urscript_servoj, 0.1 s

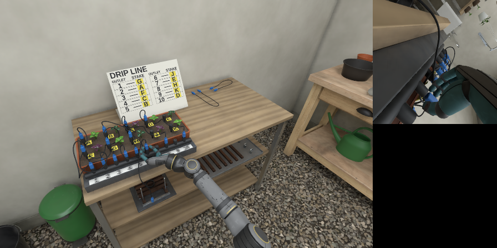R joints 31 117 123 58 -48 31 -171, 756 95 926, 98 16 9, -16 99 1, 19, tips 12 23 104, 17 55 105, 3 55 105. Torso joints 468. Base. Camera 144 179 1544, 71 -31 -63, -40 -92 0
servoj([0.5360, 2.0396, 2.1443, 1.0142, -0.8459, 0.5355, -2.9835])
rq_move(194)
set_thumb([0.012, 0.023, 0.104])
set_index([0.017, 0.055, 0.105])
set_middle([0.003, 0.055, 0.105])
set_torso([0.468])
set_base([0.000, 0.000, 0.0000])

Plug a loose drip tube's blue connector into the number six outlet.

servoj([0.5349, 2.0178, 2.1375, 1.0028, -0.8296, 0.5417, -2.9259])
rq_move(193)
set_base([0.000, 0.000, -0.0001])
